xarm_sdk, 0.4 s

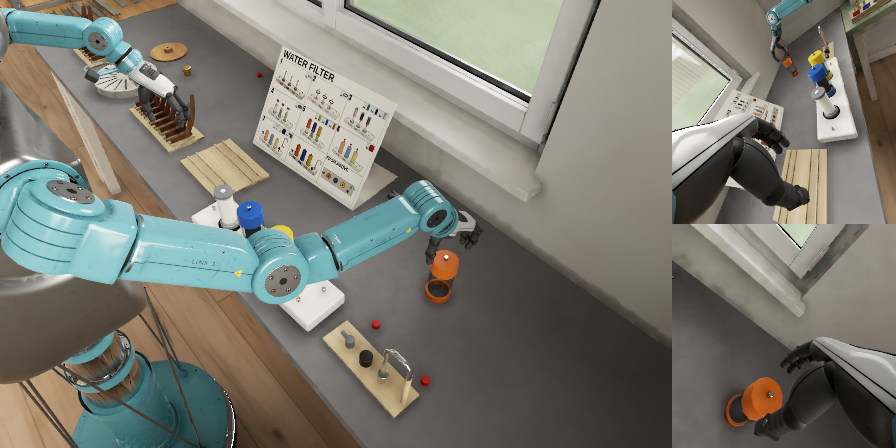R 640 -461 153, 0 0 -100, 97 -25 0, 78, tips 15 0 124, 23 93 125, 6 93 125. L 422 252 234, 0 0 -100, -58 82 0, 62, tips 15 -8 125, 24 -85 126, 6 -85 126. Base. Camera 2 -773 948, 48 49 -73, 71 -70 0
right.set_servo_cartesian([639.6, -460.5, 152.7, -179.8, -0.1, 75.4])
right.set_gripper_position(695)
right.move_thumb(15.2, -0.2, 124.4)
right.move_index(23.4, 93.1, 125.2)
right.move_middle(6.3, 93.4, 125.3)
left.set_servo_cartesian([421.8, 252.4, 234.0, 180.0, 0.3, -144.7])
left.set_gripper_position(553)
left.move_thumb(14.7, -7.9, 124.7)
left.move_index(24.0, -85.5, 125.6)
left.move_middle(6.3, -85.3, 125.8)
base.move(0.0, 0.0, 0.0)

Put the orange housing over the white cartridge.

right.set_servo_cartesian([639.8, -459.5, 147.1, -179.9, 0.0, 75.4])
right.set_gripper_position(697)
right.move_thumb(15.0, -1.0, 124.4)
right.move_middle(6.3, 93.6, 125.3)
left.move_thumb(14.8, -8.0, 124.7)
left.move_index(23.8, -86.1, 125.6)
left.move_middle(6.3, -85.5, 125.8)
base.move(0.1, -0.1, 0.0)
